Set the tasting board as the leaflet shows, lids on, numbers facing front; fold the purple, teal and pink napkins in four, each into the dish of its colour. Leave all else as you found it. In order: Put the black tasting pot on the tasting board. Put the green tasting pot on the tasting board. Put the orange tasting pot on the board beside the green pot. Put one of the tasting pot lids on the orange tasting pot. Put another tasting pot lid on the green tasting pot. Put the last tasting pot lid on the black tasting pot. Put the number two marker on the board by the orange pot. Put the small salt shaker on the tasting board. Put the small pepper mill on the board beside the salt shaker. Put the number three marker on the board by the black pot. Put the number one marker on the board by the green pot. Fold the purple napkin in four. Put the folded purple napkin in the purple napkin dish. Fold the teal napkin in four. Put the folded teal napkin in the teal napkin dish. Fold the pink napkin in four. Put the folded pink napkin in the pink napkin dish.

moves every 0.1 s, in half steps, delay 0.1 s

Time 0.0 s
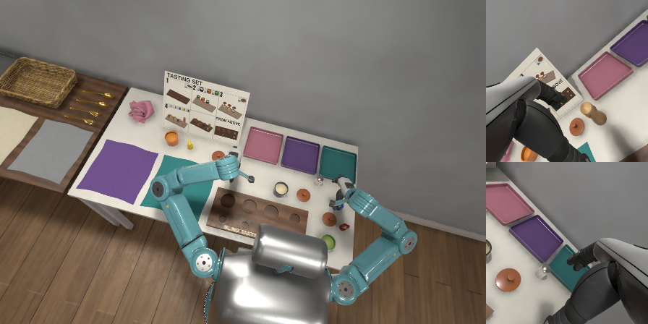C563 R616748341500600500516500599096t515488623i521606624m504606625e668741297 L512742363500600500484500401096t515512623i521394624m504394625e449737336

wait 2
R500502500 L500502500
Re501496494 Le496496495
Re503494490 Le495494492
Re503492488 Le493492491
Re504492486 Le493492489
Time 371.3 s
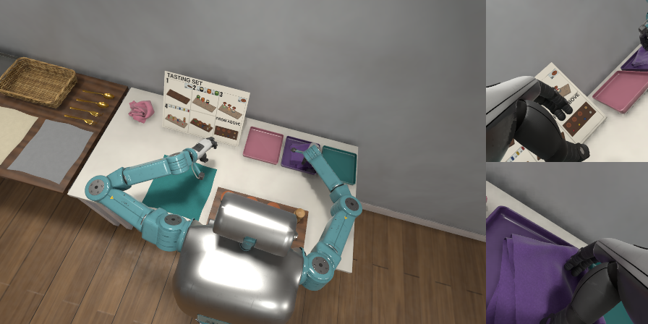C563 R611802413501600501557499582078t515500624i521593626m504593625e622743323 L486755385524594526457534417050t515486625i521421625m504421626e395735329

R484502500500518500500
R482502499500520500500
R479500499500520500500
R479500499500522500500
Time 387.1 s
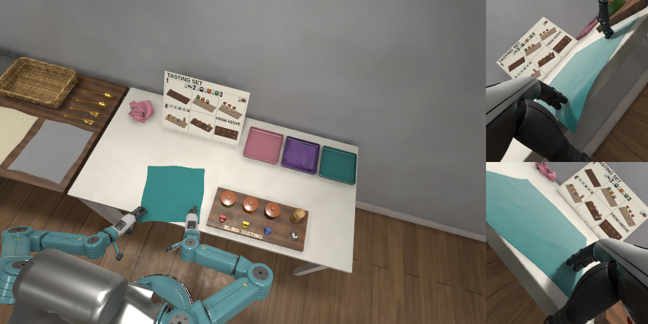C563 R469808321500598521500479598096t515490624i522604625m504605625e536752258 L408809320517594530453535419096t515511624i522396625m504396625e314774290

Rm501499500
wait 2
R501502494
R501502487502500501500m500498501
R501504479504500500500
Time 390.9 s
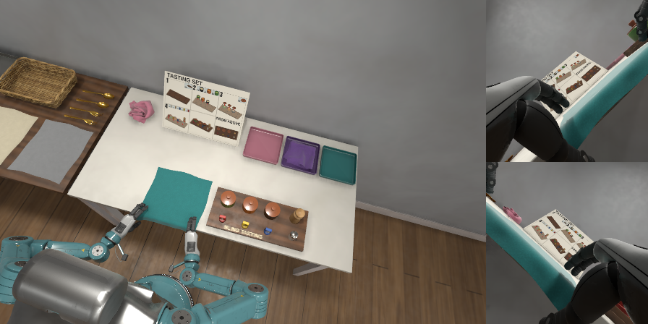C563 R469810316500570571500429570078t516501624i521594625m504593625e534766244 L411809329536570562465571439078t515499625i521406625m504406625e313778283

R502500513507500500500m500496500 L505500512506500497500t500497500i500505500m500505500
R500500507i500499500m500499500 Lt500497500i500501500m500501500
Rt500508500i500496500m500497500 Lt500490500i500504500m500502500
Rt499500500i500499500m500499500 Lt500499500i500501500m500501500
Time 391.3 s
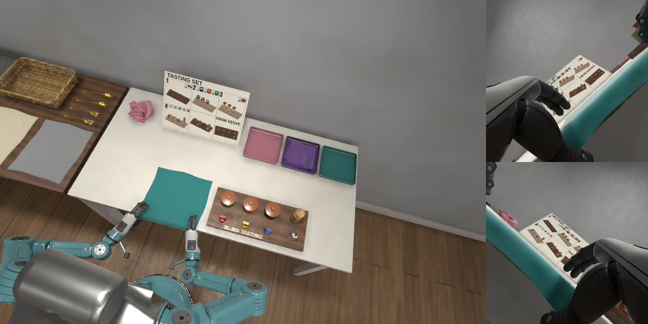C563 R470810319500567574500426567070t516505624i521590625m504589625e533767245 L412809331537567564467574442070t515494624i521410625m504410625e314779283

Lm500502500
hold
hold
Lt500501500
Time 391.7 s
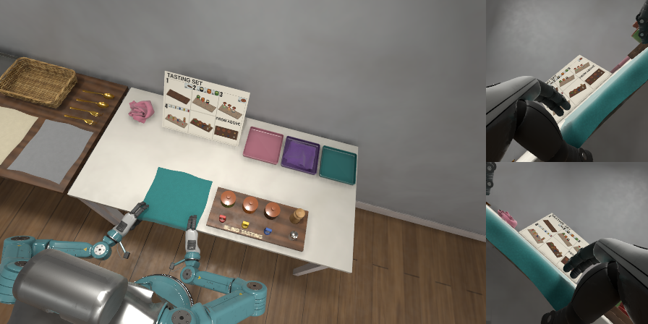C563 R470810319500567574500426567068t515505624i521589625m504588625e533767245 L412809331537567564467574442068t515494624i521411625m504412625e314779283

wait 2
R500496496t500501500i500499500 L499498497t500499500i500501500
R499492490t500506500i500496500m500498500 L499494495t500494500i500504500m500502500
R498490487t500502500i500498500 L496490491t500498500i500502500
R497488485t500505500i500495500m500495500 L495488488t500495500i500505500m500505500
R497486485t500504500i500495500m500495500 L495488488t500496500i500505500m500505500
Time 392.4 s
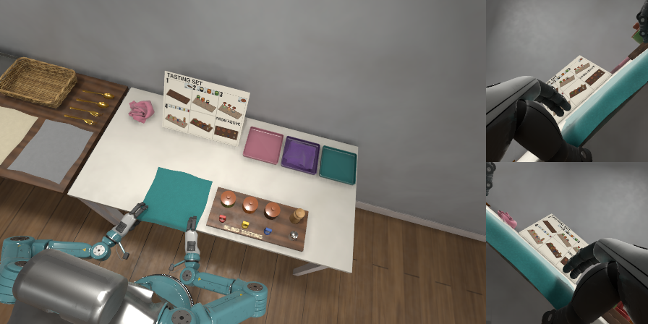C563 R469809317500567574500426567063t515508624i521586625m504587625e534766244 L412807330537567564467574442063t515491624i521414625m504413625e314779283

R499486486498500499500t500507500i500493500m500493500 L497490489497500501500i500507500m500507500
R499484486496500500500t500504500 L497490489t500496500
R498484487t500506500i500495500m500495500 L494488490497500501500t500494500i500505500m500505500
R499486490497500501500t500504500i500495500m500495500 L496490491496500502500t500496500i500505500m500505500
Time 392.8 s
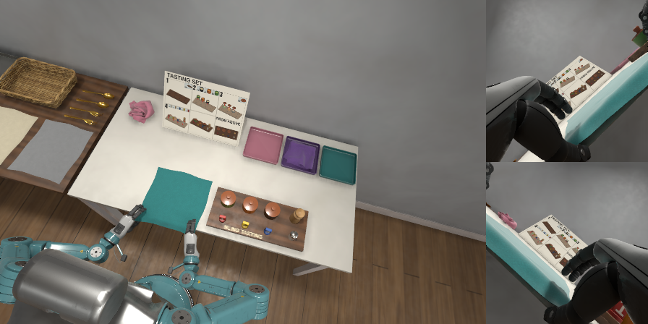C563 R469806314500568573500427568051t515514624i521580625m504580625e535765243 L411805327537568564466573441052t515487624i521420625m504420625e312778282

R501490491497500501500i500495500m500495500 L497492494t500496500i500505500m500505500
R500492496t500504500i500495500m500495500 Lt500496500i500505500m500505500
R499496497498500499500t500504500i500497500
Rt500505499i500496499m500498499 Lm500501500
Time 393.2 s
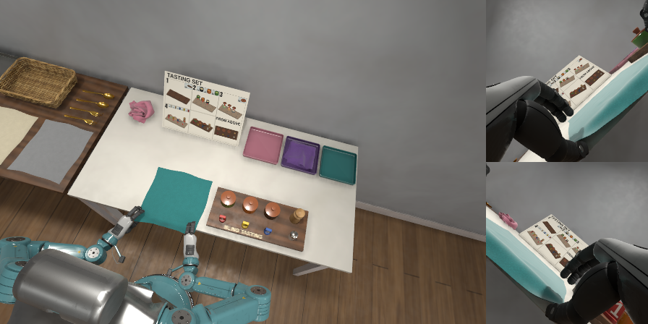C563 R469804312500569572500428569042t515518625i521574625m504574625e536764242 L410803326536569562466572440042t515482625i521426625m505425625e311777282

Rt501510498i500493499m500496499 Lt500493499i500505499m500503499
Rt500501500i500499500m500499500 Lt500499500i500501500m500501500
Ri500502501m500500501 Li500499500
hold
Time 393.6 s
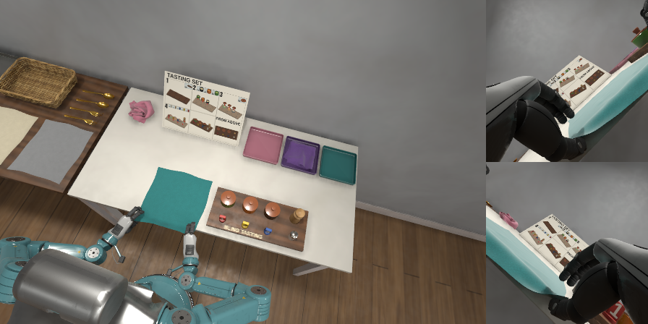C563 R469803312500570572500428570032t515523624i521570625m504571625e536764242 L410804326536569562466572440034t515478624i521429625m505428625e311777282

hold
Ri500501500
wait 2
R499504497t500501500i500498500m500499500 L499502497t500495500i500505500m500504500
R500506496t500506499i500495499m500497499 L499504495t500495499i500503499m500502499
R500506493t500502500i500497500m500497500 L497506494t500498500i500501500m500502500
R501506494t500507500i500493500m500492500 L497506494t500495500i500505500m500506500
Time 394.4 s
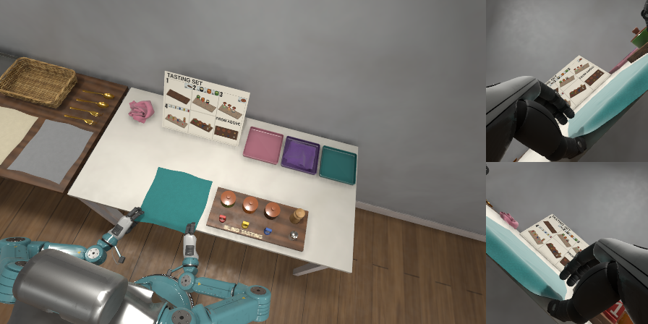C563 R469804311500570572500428570033t515523624i521570625m504571626e536764241 L410804325536569562466572440031t515476624i521431625m505430625e311777281

R501506494t500510500i500490500m500489500 L497506494t500491501i500510501m500511501e498496503
R500506493t500505499i500497499m500498499 L496506495t500496500i500504500m500505500e498496503
R500506493t500499500i500498500m500498500 L496506495t500495500i500505500m500505500
R499506495t500502500i500496500m500495500 L496506495t499495500i500506500m500506500
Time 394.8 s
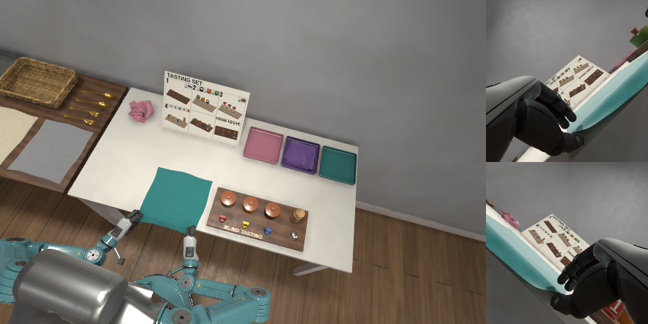C563 R469805310500570572500428570015t515532624i521562625m504562625e536765240 L409805324536569562466572440016t516469625i521438626m505438626e311777281

Rt500502501i500497501m500496501 L498504496i500505500m500505500
Ri500495500m500495500 Lt500495500i500506500m500506500
R500500500t500504500i500494500m500494500 Lt500494500i500506500m499506500
Rt500505500i500494500 Lt500494500i500506500
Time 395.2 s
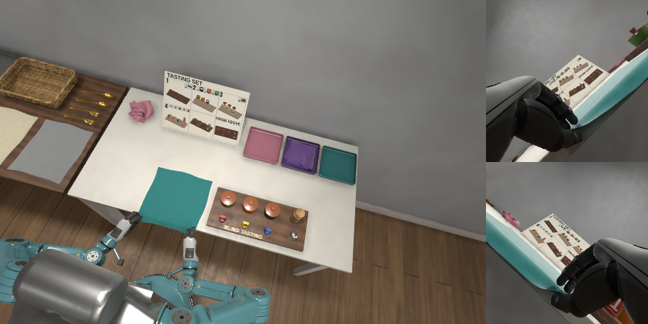C563 R469806309500570572500428570012t515533624i521559626m504559626e536765240 L409806323536569562465572440007t515465625i521442626m505443626e311777281

Rt500505500i500494500m500494500 Lt500494499i500507499m500506499
Rt500505500i500494499m500494499 Lt500493499i500507498m500506499
Rt500505500i500493499m500494500
Rt500505500m500495500 Lt500493498m500501499
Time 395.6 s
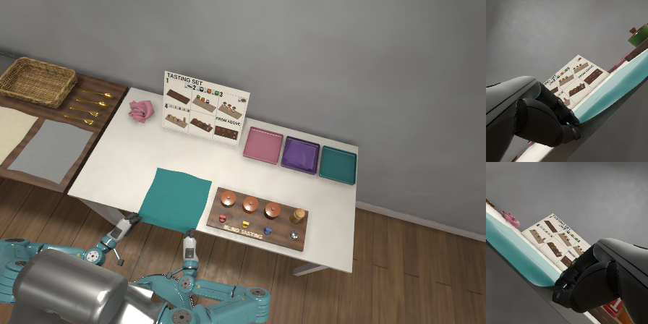C563 R469806309500570572500428570000t516538625i521552626m504552626e536765240 L409806323536569562466572440000t515461625i521447626m504450625e311777281

Rt500507500i500495499 Lt502484494i499511496m501504497
Rt500508499 Lt503476490i498517493m501507496
Rt501512496i499493497m500496497 Lt503474488i497518492m501508496
R502498501t502521492i498487495m500492496 L502498501
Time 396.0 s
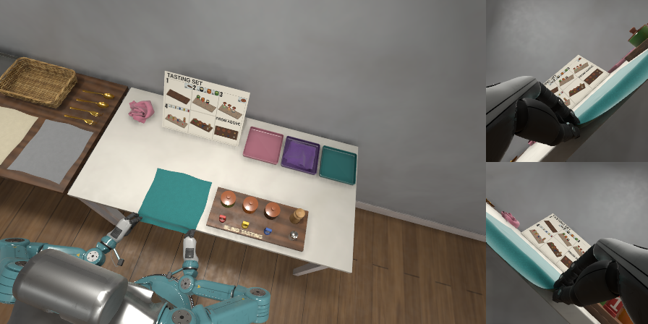C563 R469806309500570572500428570000t515539626i522550626m504549627e536765240 L409806323536569562466572440000t515458625i522448626m504451625e311777281

R501492503497500501500t503528487i497482492m501490494 L501492503497500501500i498518492
R501484505495500501500 L500484507495500501500t504478490
R502478508494500503500e508482510 L502478508494500503500
R504474509494500503500 L504474509492500502500
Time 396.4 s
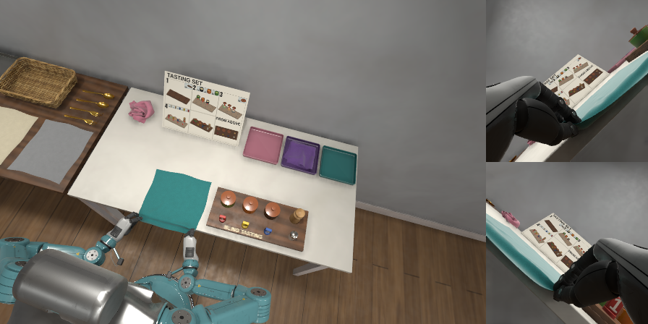C563 R469804309500571570500430571000t515540625i522547625m507548626e537764240 L409804324536571561465571438000t515455624i525450625m505451625e310777282

R504474509492500502500i497486493 L501472510492500502500i495515493
R502474508492500502500 L501474510492500502500
R500478507493500500500 L503478506494500503500
R500486507496500500500 L501488505495500501500i499519492
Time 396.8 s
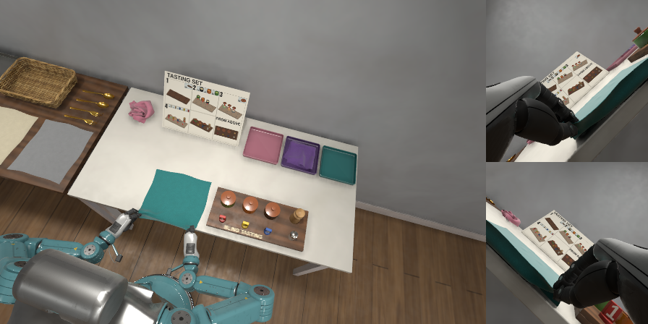C563 R469799311498575566501434575000t515540625i522547625m508548626e538760242 L410799325535575557464567435000t513455623i520448626m504450626e310775285

R501494503497500501500 Lt506479491
R500496500
hold
hold
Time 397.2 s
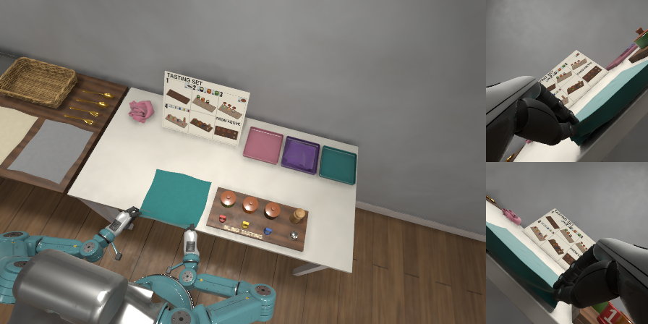C563 R470797312498576564502436577000t515540625i522547625m508548626e539759242 L410797326534576555464565433000t512455623i521449626m505449627e311774286

hold
hold
R502494508497500501500 L502494508497500501500
R504486516495500501500 L504484516494500503500
R508474530489500503500 L506472529489500503500
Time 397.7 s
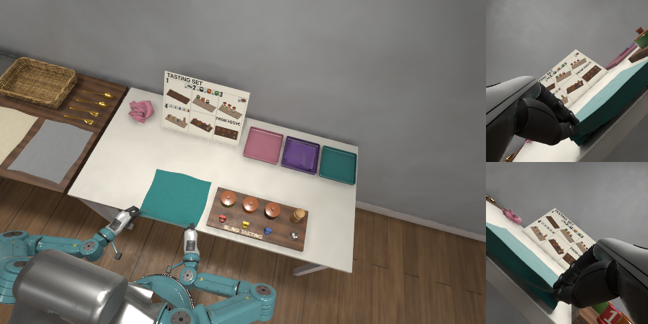C563 R470796313498577564502436577000t515540625i522547625m508548626e539758243 L410796327534577554464564432000t512454623i521449626m505449627e311774286

R510464538484500504500 L508464537484500504500
R509460545481500505500 L510462543481500505500
R509462547481500505500e508454533 L512462547481500505500
R512468551478500506500e506452534 L513468549480500507500
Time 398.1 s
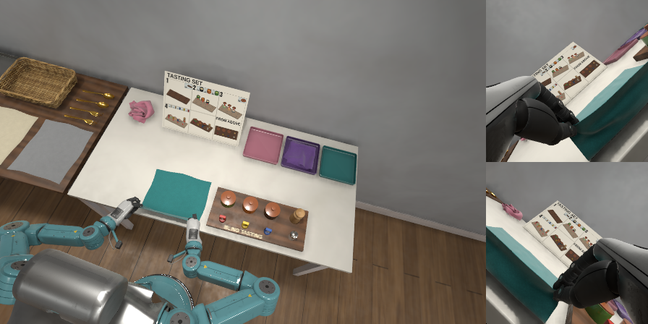C563 R471790321495584554504446584000t515540625i522547625m508548626e541752247 L412789335531584545462554425000t512454623i521449626m505449627e313770294

R514472555475500506500e505452531 L513474552477500507500
R513478557474500508500e500456532 L514478555473500507500
R515484558473500507500e496458535 L513484557472500509500
R514490559472500509500e493462535 L514490559472500509500
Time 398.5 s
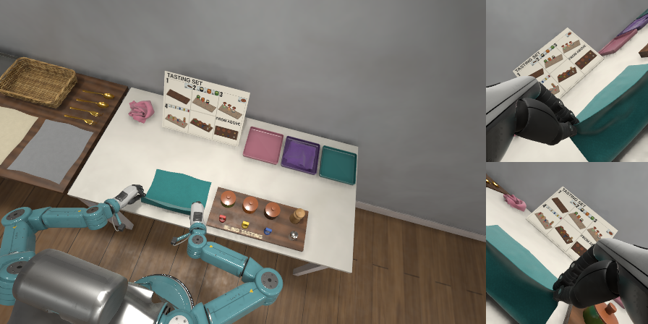C563 R474785332491592538506462592000t515540625i522547625m508548626e541742254 L414784345527592529459538417000t512454623i521449626m505449627e318764305

R514494559472500509500 L515494558471500506500
R514502555473500507500 L514502555473500507500e531472534
R513510552475500506500 L513510552475500506500e531476530
R513518549477500507500 L513518549476500505500
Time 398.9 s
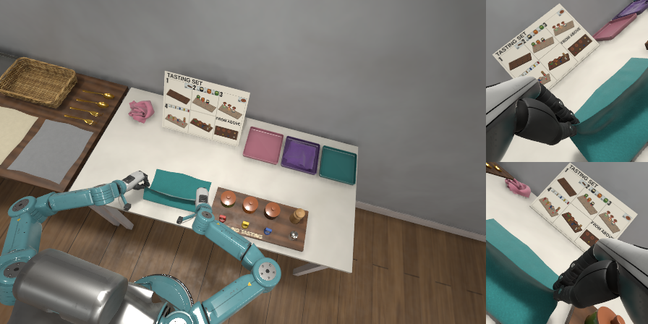C563 R477784343486597519507482598000t515540625i522548625m508548626e539735262 L417784357521597510458518411000t512454623i521449626m505449627e325758313

R511524548478500506500 L510522546478500506500
R510526546478500506500 L510524546478500506500
R510526546478502506500 L511526544478500506500
R511526544481502505500 L511526541481498505500
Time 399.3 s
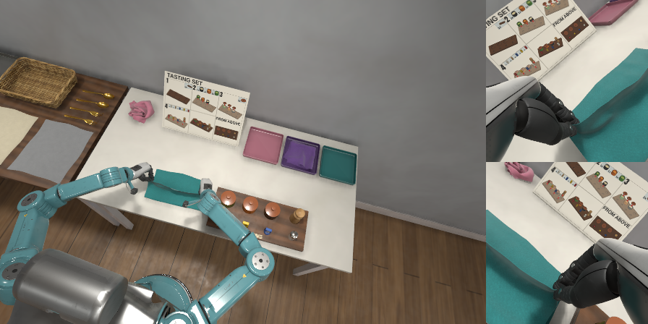C563 R479789353482598503507499600000t516541625i522548625m508548626e533734270 L419789366518598493457501410000t512454623i521449626m505449627e332755318

R510526538484500504500t502526489 L510524538484498504500
R507524532486500504500 L508522533486500504500
R506520529489500503500 L506520529489500503500
R505520526489500503500 L505522526491500504500
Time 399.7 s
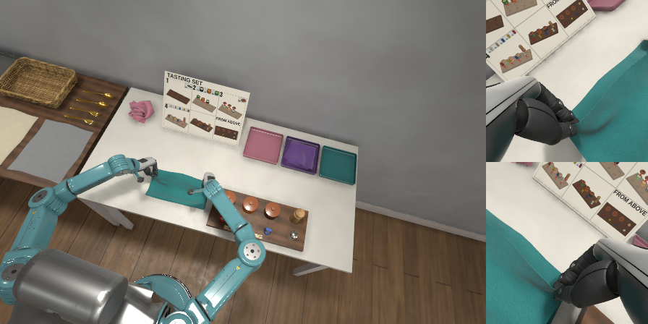C563 R480794360478597491508511599000t516541625i522548625m508548626e527735277 L421794373515597481457489410000t512454623i521449626m505449627e341754321

R506522525491500504500 L506522525491500504500
R506520522492500502500 L507518520492500502500
R504516516495500501500 L504514516495500501500
R502508508 L501508510
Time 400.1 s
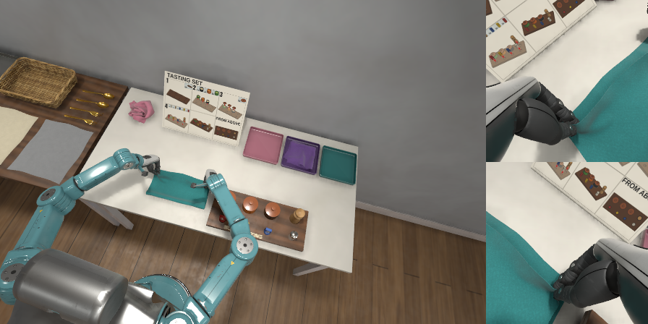C563 R482799365476596484507518598000t516541625i522548625m508548626e521737282 L422798378513596474457482411000t512454623i521449626m505449627e348754323

hold
hold
hold
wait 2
R502502504 L501502503
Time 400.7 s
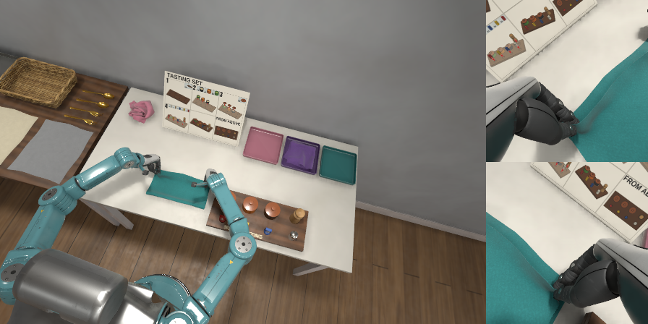C563 R482799365476596484507518598000t516541625i522548625m508548626e520738283 L422799378512596474457481411000t512454623i521449626m505449627e349753323

R503504506 L500504507
R504506509 L501506510
R504506509 L500506512
R502506508 L501504510
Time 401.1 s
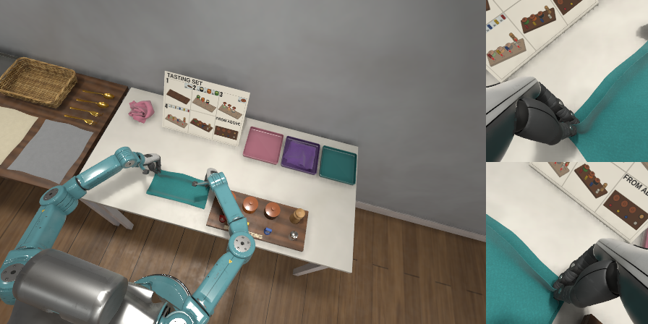C563 R482800367476596484507518598000t516541625i522548625m508548626e519738283 L422800380512596474457481411000t512454623i521449626m505449627e350753323

R503504506 L502504508
R502502504 L501502505
hold
hold
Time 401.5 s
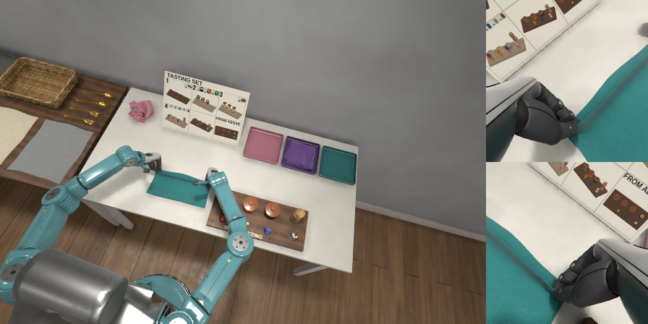C563 R483801368476596484507518598000t516541625i522548625m508548626e517739284 L423801381512596474457481411000t512454623i521449626m505449627e352753324

hold
Rt502523490i497487494m497492495 Lt505483492i498515493m500508495
Rt501508496i498498498m497502498 Lt504498498i499501499m500499498
Rt500491499i499513500m497514499 Lt503515502i500490500m500488499
Rt500485500i499518501m499515500 Lt504516502i501486500m500488500
Rt501483500i499518500m499514499 Lt504521502i501484499m500487499
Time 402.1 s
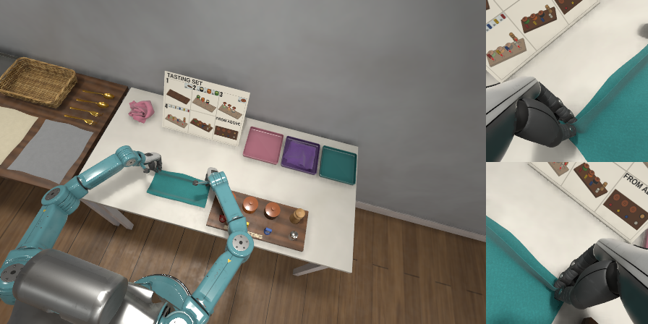C563 R483801368476596484507518598000t515541624i521551625m505552625e517739284 L423801381512596474457481411000t512456623i520446626m504445626e352753324

Rt500489500m500510500 Lt501512500i501490499
Rt500496500i500503500m500505500 Lt500505500i500497500m500496500
Lm500499500
hold
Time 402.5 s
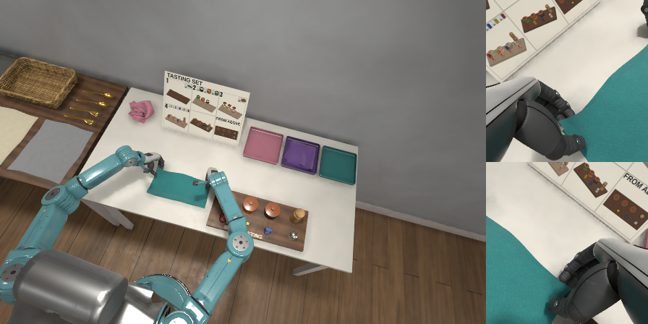C563 R483801368476596484507518598028t515525624i521568625m504567625e517739284 L423801381512596474457481411028t515474624i521432625m504432625e352753324

Rt500501500
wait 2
R502500508 L502500508
R503500518 L504500516
R505500526 L506500525
